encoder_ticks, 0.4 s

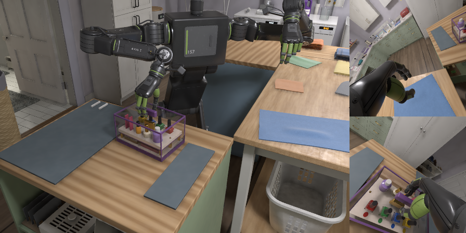R joints 103 64 -109 134 57 -103 121, 390 -311 153, 0 -3 -100, 60 -80 3, 42, tips 15 18 124, 24 75 126, 6 75 125, -10 41 66, -22 39 59. L joints 78 68 -41 124 89 -91 29, 400 250 324, 1 0 -100, -91 42 -1, 32, tips 15 -23 124, 24 -70 125, 7 -70 125, -10 -41 66, -21 -39 60. Torso joints 467. Base. Camera 1366 -479 698, -83 23 -50, 26 96 1
3215,2772,811,3576,2696,878,3429,42,15,18,124,24,75,126,6,75,125,-10,41,66,-22,39,59,2936,2818,1581,3461,3058,1008,2377,32,15,-23,124,24,-70,125,7,-70,125,-10,-41,66,-21,-39,60,467,0,0,2048

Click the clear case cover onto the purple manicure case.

3233,2774,829,3577,2721,864,3415,46,15,16,124,24,77,126,6,77,125,-10,41,66,-21,39,60,2937,2818,1581,3461,3058,1008,2377,32,15,-23,124,24,-70,125,7,-70,125,-10,-41,66,-21,-39,60,467,0,0,2048
